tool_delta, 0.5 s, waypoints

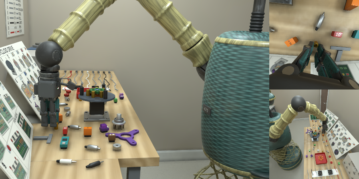R -277 344 917, -1 100 0, -3 0 -100, 15. Camera 375, 1 23 97, 100 -5 0

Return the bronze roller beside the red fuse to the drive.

R499499493500500500494
